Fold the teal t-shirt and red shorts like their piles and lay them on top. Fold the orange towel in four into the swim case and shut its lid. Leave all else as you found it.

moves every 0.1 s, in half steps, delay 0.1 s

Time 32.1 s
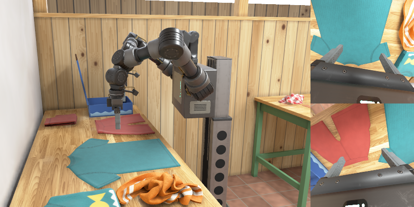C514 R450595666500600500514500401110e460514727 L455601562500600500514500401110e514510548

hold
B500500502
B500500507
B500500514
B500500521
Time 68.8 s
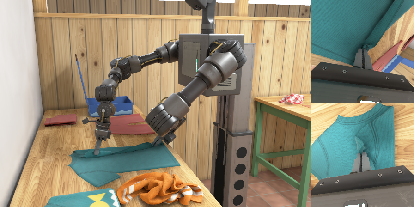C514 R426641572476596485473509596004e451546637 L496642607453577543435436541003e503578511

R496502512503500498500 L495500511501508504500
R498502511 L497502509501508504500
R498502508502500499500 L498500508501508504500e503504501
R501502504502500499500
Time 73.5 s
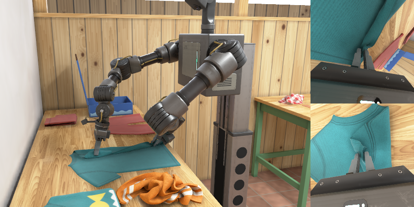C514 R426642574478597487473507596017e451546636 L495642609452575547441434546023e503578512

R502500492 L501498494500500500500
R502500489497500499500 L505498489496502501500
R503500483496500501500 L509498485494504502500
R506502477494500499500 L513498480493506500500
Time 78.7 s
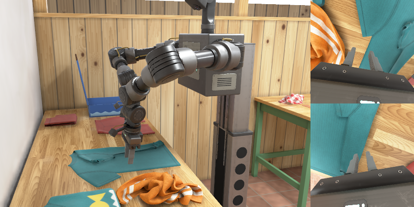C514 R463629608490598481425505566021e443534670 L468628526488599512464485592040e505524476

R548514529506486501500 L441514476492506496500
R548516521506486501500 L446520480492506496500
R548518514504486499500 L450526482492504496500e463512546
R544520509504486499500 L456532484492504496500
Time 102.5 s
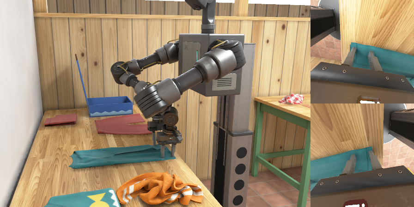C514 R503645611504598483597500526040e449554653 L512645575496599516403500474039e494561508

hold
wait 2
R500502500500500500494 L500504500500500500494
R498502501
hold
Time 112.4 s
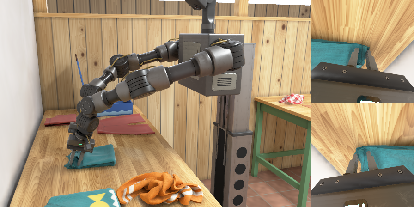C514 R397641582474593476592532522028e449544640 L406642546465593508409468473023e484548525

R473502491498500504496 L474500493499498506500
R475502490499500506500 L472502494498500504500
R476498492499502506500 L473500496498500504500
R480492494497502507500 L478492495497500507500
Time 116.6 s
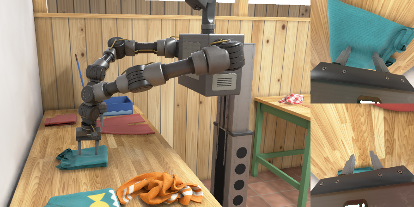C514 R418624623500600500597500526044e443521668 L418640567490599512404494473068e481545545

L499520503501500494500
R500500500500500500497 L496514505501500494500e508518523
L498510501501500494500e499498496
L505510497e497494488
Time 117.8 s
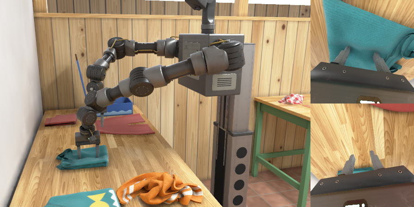C514 R418624623500600500597500526045e443521669 L419644568496599514403500474070e483550553

L509500503497524499500e504508514
L512502504497524499500e502500506
L512502504497524499500e499496503
L510500501497526499500e498496504
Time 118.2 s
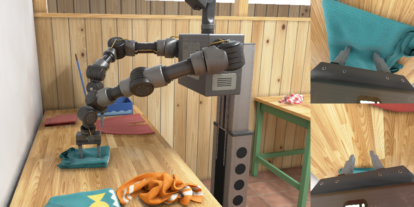C514 R418624623500600500597500526045e443521669 L421644568499599512400500493070e483550555

L511502502494526499500e500498507
L514502503494526499500e498492501
L515502505496528501500e496484493
L517500503497528499500e496480486
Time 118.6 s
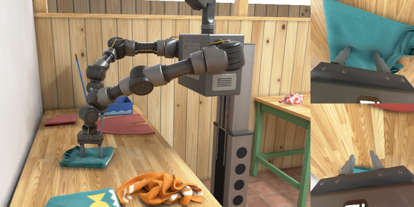C514 R418624623500600500597500526045e443521669 L423644569501600509400500510069e483549555

L519500504497528499500e493478486
L519502504498528501500e493486486
L520502506497528502500e496488486
L522502505496528501500e498488487
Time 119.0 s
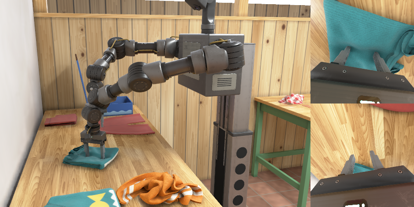C514 R418624623500600500597500526045e443521669 L427644570502600506405499532069e481544551

L523500506496528501500e497492488
L523500506496530501500
L523502506497530502500
L523502506497530502500e497492481
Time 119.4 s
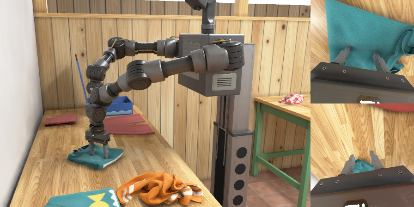C514 R418624623500600500597500526045e443521669 L431644571501600503414500551069e480541548

L525500505498530501500e499498477
L528502506498530501500e497500478
L526502507497530502500e500498481
L523502506497530502500e501502483
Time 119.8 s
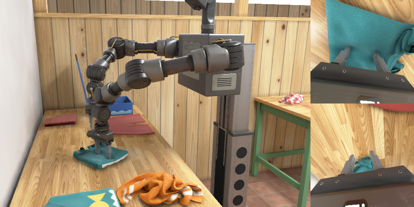C514 R418624623500600500597500526045e443521669 L436644573500600501426500567069e480541545

L517502503498520501500
hold
hold
hold
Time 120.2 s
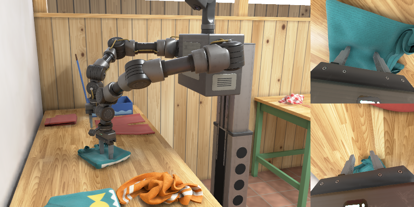C514 R418624623500600500597500526045e443521669 L438644573499600500434500575069e480540542

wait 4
L509502503500512500500
L520502506500524500500
L525500505500530500500
L525500505500530500500
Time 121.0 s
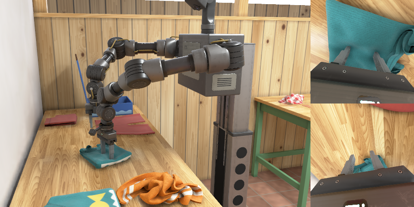C514 R418624623500600500597500526045e443521669 L441644574499600500443500582069e480539540

L526502507501530497500e503502486
L526502507501530497500e503504486
L526502507500530500500
L523502506500530500500
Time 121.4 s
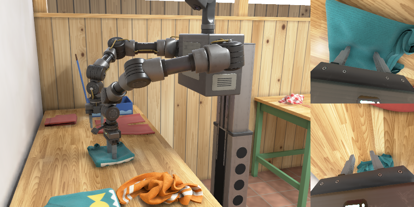C514 R418624623500600500597500526045e443521669 L446644576500600500462500592069e480538538

L523502506500530500500
L523502506500530500500
L522502505500530500500e500500493
L522502505500530500500e500508493
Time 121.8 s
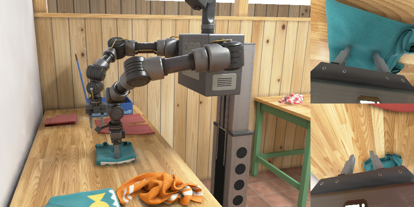C514 R418624623500600500597500526045e443521669 L451644577499600500483500599069e479537537

L520502506502530499500e500504493
L519502504502530499500e499496496
L517502503499532498500e499494503
L517502503499532498500
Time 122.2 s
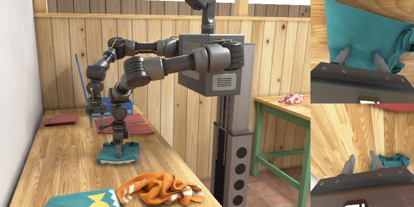C514 R418624623500600500597500526045e443521669 L454644578499600500502500600069e479537536

L515502505500530500500
L512502504500530500500e500502500
L508502502500530500500e503510491
L507502500502530499500e502516492
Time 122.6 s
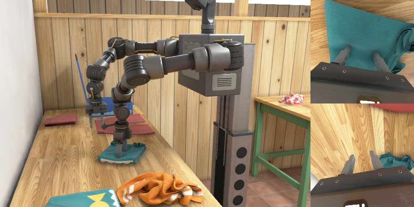C514 R418624623500600500597500526045e443521669 L458644579500600500527500596069e479537536

L504502499502530499500e502514492
L500504500500530500500
L498502501500530500500
L498502501500528500500
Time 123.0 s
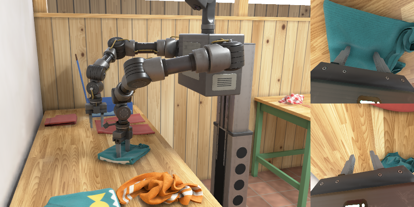C514 R418624623500600500597500526045e443521669 L458644579500600500548500588069e480537535

L500502500500528500500e502506496
L499502498500530500500
L499504498500528500500e502508496
L500502500500528500500
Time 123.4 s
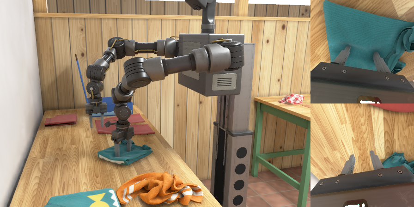C514 R418624623500600500597500526045e443521669 L458644579500600500565500576069e480538535

L500502500500526500500
L498502501500526500500
L500502500500526500500e499502503
L499502498500528500500e503510493
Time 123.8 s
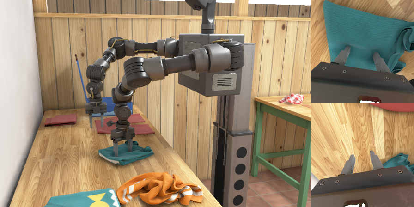C514 R418624623500600500597500526045e443521669 L458644579500600500578500563069e480537535

L499502498500526500500
L499502498500524500500
L497502499500524500500
L498502501500524500500
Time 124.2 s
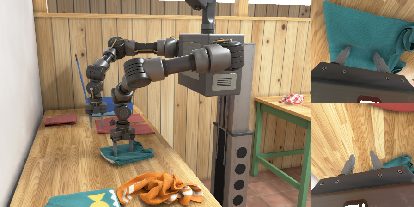C514 R418624623500600500597500526045e443521669 L459644579500600500588500547069e480538535

L498502501500524500500e502504499
L499502498500522500500e503512493
L499502498500514500500
L499502498
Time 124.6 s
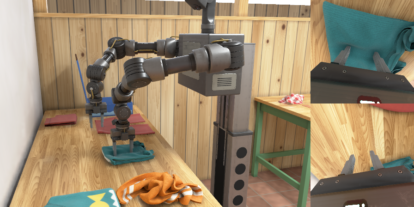C514 R418624623500600500597500526045e443521669 L458644579500600500595500532069e480539534

hold
hold
hold
hold
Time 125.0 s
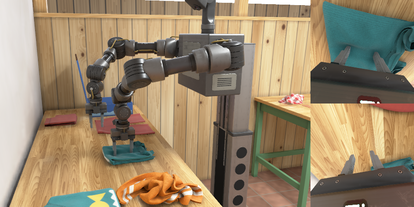C514 R418624623500600500597500526045e443521669 L458644579500600500595500531069e480539534

hold
L500492500
L500482500
L499470498
L499462498500498500497
L498466494502486499500
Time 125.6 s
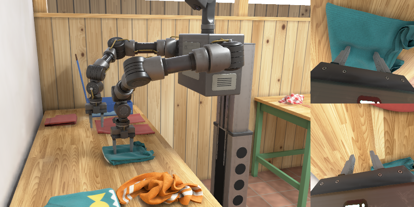C514 R418624623500600500597500526045e443521669 L458641579500600500595500531070e480536533

L500476488502472499500
L499484484502464499500
L498484482502464499500
L498484482502464499500
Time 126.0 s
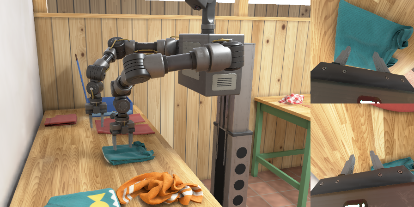C514 R418624623500600500597500526045e443521669 L458635576500600501587499549066e480533528

L498486482502464499500
L497486485502464499503
L497486485502462499496
L496488483502462499500
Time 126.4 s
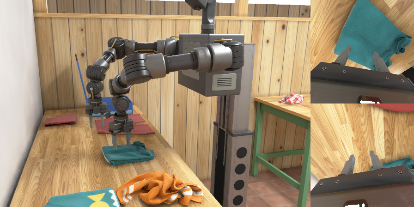C514 R418624623500600500597500526045e443521669 L457631573500600503571498570067e481533522

L495490482502462499492
L495490482502462499500
L495492482502464499500
L495492482503462498500
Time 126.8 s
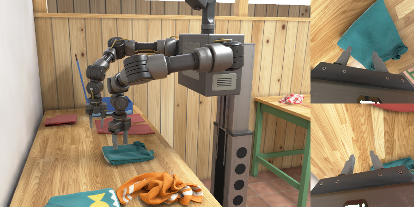C514 R418624623500600500597500526045e443521669 L456629569500600504549496587062e482533517

L495492484503462498500
L495494482502462499503
L496496483502462499497
L496498483502462496500
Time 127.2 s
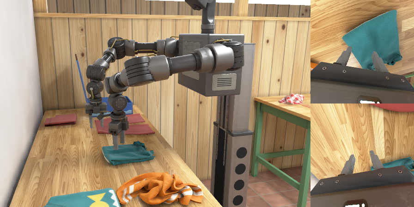C514 R418624623500600500597500526045e443521669 L455628565500600506523494597063e484535513

L496498483502462496492
L495498482501460497500
R501500497 L495498482501460497500
R503500493499498498500 L495498484503460498500
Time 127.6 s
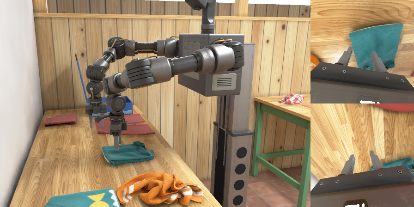C514 R418624623500600500597500526045e443521669 L454628562500600507495493600057e485536509

R507500488 L496498486503462498500
R508498483496498498500 L495498484502462496500
R508498480 L495498484502462496503
R510500479496498498500 L496500486502460496500
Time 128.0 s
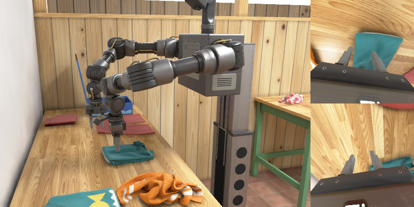C514 R419624620501600498596500527045e443521667 L453627558500600509467491594057e487538506

R511502476e499498484 L496500486502460496496
R512500475496498498500 L496498486502460496500
R513500472496498498504 L494498487502462496500
R513500472496498498500 L493498490502462496500
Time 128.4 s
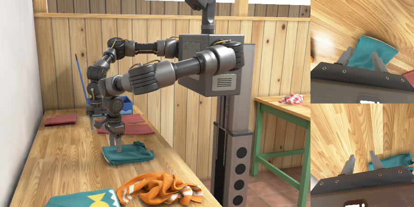C514 R421624615502600496596499528045e443521665 L452627556500599511441491580053e488540503

R515502471496498498500 L493500490501462494500e502498496
R514502470496498498497 L493500490501462494500e497486499
R514502470 L492500491501462494500e499486498
R514504470496498498500 L491500494502462496500e501498497
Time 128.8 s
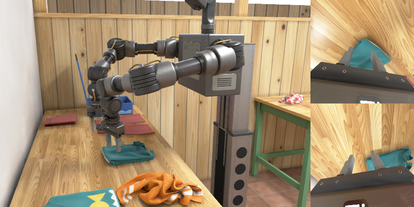C514 R424625609504600493595498530049e443522661 L451627553501599512421493561053e488539503

R515504468496498498500 L489500495502462496497
R515504468496498498500 L492504498502462496507
R514502470496498498500 L493506500501462494500
R512504471496498498500 L494508499501462494500
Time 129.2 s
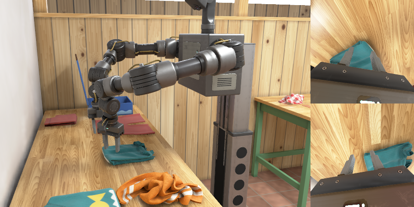C514 R427625604505599491595497531046e443524658 L449627553500599514408495540050e489540502

R513508472496498498504 L493506500503464493500
R513510472496498498500 L494506499503464493500
R512512475496498498500 L496508501501464494503
R512512478497498499500 L497508502501464494500
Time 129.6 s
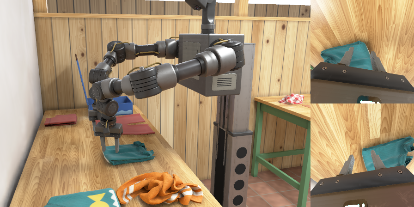C514 R430627597507599488594497533050e444526654 L447629553501599516401499511053e489543503

R510512479497498499500 L497506502501464494496
R508512480496498498500 L496506501501464494500
R508512483496498498503 L496506501501464494495
R507510486 L496506501503464493500
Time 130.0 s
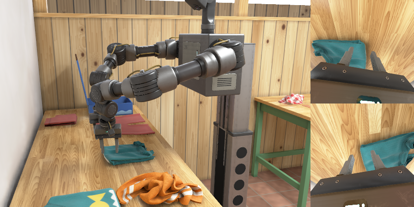C514 R432630593509599486594496534050e444529651 L446630553501599517401503484048e490546504

R506508487497500499500 L497504502504468495500
R504504492497500499495 L498502501501480497500
hold
hold
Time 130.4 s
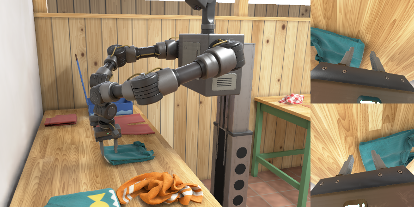C514 R433631590509598485594496534048e444530651 L446631553501598518406507466048e490548504

hold
hold
hold
hold
R500504500 L501506502
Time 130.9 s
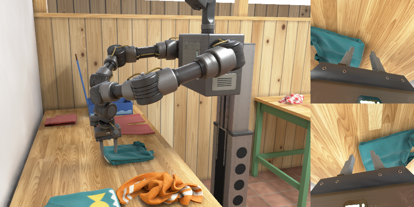C514 R433631590509598485594496534048e444530651 L446631553501598518406507466048e490547504

R500510500500500500503 L502510503500500500503
R502516499 L503514505
R502518499 L502516506
R502520499500500500497 L502520506500498500495
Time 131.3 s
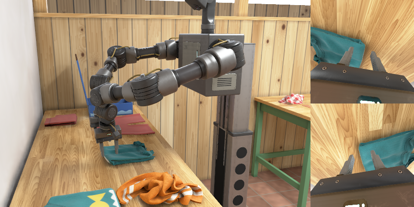C514 R433634590510598485594496534051e445533650 L446634554501598518406507466051e490549505

R500520500500500500495 L502520506500498500494
R502522499 L501522504
R502522499500500500497 L501524504
R500522500 L501524502
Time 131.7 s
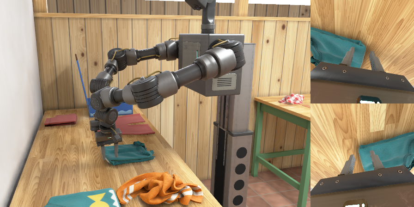C514 R433639590510598485594496534045e445536649 L446639555501598518406507466045e491552507

R500522500e504512495 L500524500
R500522500e503508491 L500522500
R502520499 L501520502500500500503
R502516499 L500514500
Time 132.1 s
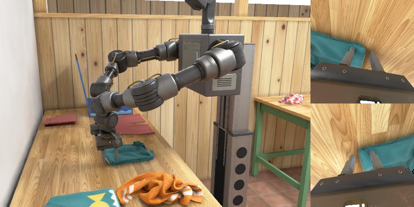C514 R433643590510598485594496534045e446538647 L446643555501598518406507466045e491555508

R502512499 L500512500
R500506500 L500508500500500500496
hold
hold
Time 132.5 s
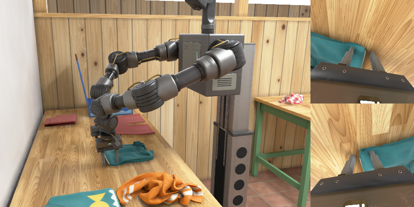C514 R433644590510598485594496534045e447539647 L446645555501598518406507466044e491555509

hold
hold
R500504500498500501492 L500504500500500500492
R500504500498500501485 L501506502500500500485
R503504501 L501506502
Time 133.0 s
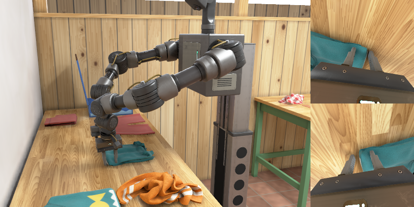C514 R433645590509598484594497534045e446540647 L447645555501598518406508466031e491555509

R503504501500500500480 L503506501499500503492
R503504501 L504506502
R501504502500500500492 L504506499500498500490
R504504502 L506506501
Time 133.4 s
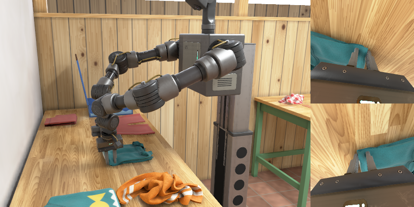C514 R434645590510598484594496534017e446540648 L447645556500598518406507466018e491556508

R504504502501500502492 L506506501500500500492
R504504502 L506506501
R504504502500500500495 L507508500500500500495
R504504502500500500495 L507508500500500500495
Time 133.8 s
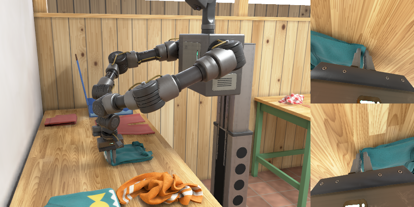C514 R435645590509598484594497535008e446539649 L448644556500598518406507465009e492556507

R503504505 L508508502499500498495
R503504505 L508508502499500498495
R502504503
L506506501
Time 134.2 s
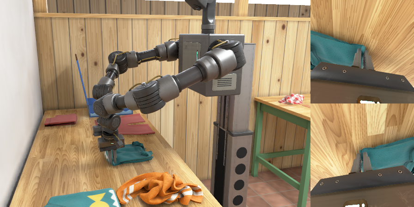C514 R436645591509598484594497535007e446539649 L449644556500598518407506465008e492556507

R501504502
L504508499
hold
hold
R501494502 L504496499500502500500e499492496
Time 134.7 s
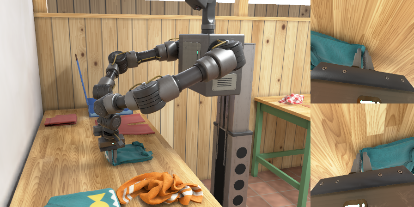C514 R436644591509598484594497535007e446539649 L449644556500598518407506465008e492556507

R502484503501502502500 L504486499499502503500e500486488
R502474503499502503500 L504478499
R504468502498502504500 L506470501498500504500
R505464504499502506500 L504464502498502504500
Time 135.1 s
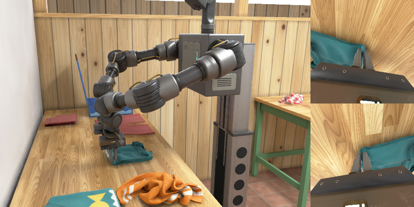C514 R437641591508598484594498534007e445536652 L450641556499598518406505466007e492553504

R505462504 L503462501499502506500
R506458501499502503500 L503458501
R507456500499502503500 L506456501499502503500e498464482
R508454502499502506500 L508454502498502504500e495456484
